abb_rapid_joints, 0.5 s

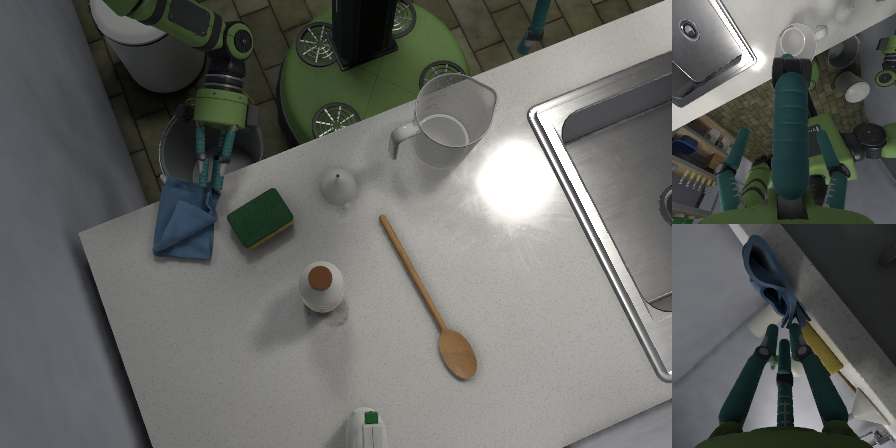R joints 2 105 -71 139 139 83 -123, 344 -490 948, 84 -48 -25, -17 20 -97, 16. L joints 143 -12 -108 36 145 -115 53, 409 -61 1323, 0 0 -100, 0 -100 0, 102. Torso joints 728. Camera 711 -426 2055, -20 8 -98, 39 92 0
T_ROB_R: MoveAbsJ [2.5,105.4,-71.5,138.7,138.5,82.5,-122.7], vmax, fine, tool0;
T_ROB_R: g_MoveTo 16.2;
T_ROB_L: MoveAbsJ [143.2,-12.2,-107.6,36.4,145.0,-115.1,53.2], vmax, fine, tool0;
T_ROB_L: g_MoveTo 102.0;
Set_torso [728.0];

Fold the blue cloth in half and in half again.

T_ROB_R: MoveAbsJ [-0.7,109.4,-76.5,141.5,128.8,83.9,-118.1], vmax, fine, tool0;
T_ROB_L: MoveAbsJ [143.1,-12.4,-107.7,36.2,144.9,-115.2,53.1], vmax, fine, tool0;
